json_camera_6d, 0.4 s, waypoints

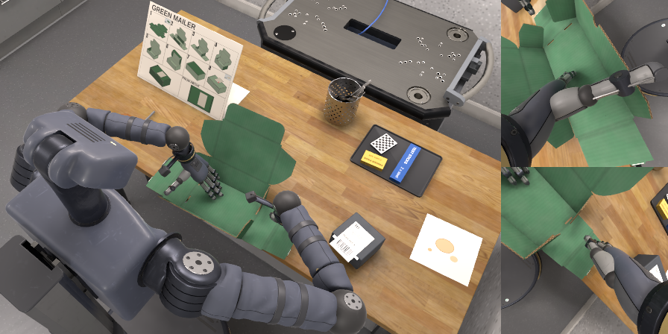R 76 219 1335, -19 87 46, 33 -39 86, 28, tips 55 104 74, 26 141 100, 4 153 102, -18 145 98, -40 123 85. L -207 51 1504, -37 35 86, -84 -52 -15, 96, tips 122 -2 32, 27 -144 97, 5 -160 94, -18 -145 98, -39 -123 85. Base. Camera 2063, 0 -55 -83
{"right": {"position": [0.076, 0.219, 1.335], "rotation": [-0.925, -0.317, 0.210, 0.328, -0.388, 0.861], "gripper": 0.028, "thumb": [0.055, 0.104, 0.074], "index": [0.026, 0.141, 0.100], "middle": [0.004, 0.153, 0.102], "ring": [-0.018, 0.145, 0.098], "little": [-0.040, 0.123, 0.085]}, "left": {"position": [-0.207, 0.051, 1.504], "rotation": [-0.396, 0.775, -0.492, -0.840, -0.523, -0.147], "gripper": 0.096, "thumb": [0.122, -0.002, 0.032], "index": [0.027, -0.144, 0.097], "middle": [0.005, -0.160, 0.094], "ring": [-0.018, -0.145, 0.098], "little": [-0.039, -0.123, 0.085]}, "base": [0.000, 0.000, 0.000]}

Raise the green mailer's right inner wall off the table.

{"right": {"position": [0.077, 0.201, 1.388], "rotation": [-0.822, -0.477, 0.311, 0.480, -0.287, 0.829], "gripper": 0.028, "thumb": [0.055, 0.104, 0.074], "index": [0.027, 0.144, 0.096], "middle": [0.004, 0.153, 0.101], "ring": [-0.018, 0.145, 0.098], "little": [-0.040, 0.123, 0.085]}, "left": {"position": [-0.213, 0.056, 1.510], "rotation": [-0.405, 0.762, -0.505, -0.807, -0.558, -0.194], "gripper": 0.096, "thumb": [0.122, 0.000, 0.031], "index": [0.027, -0.144, 0.097], "middle": [0.010, -0.151, 0.106], "ring": [-0.018, -0.145, 0.098], "little": [-0.039, -0.123, 0.085]}, "base": [0.000, 0.000, 0.000]}
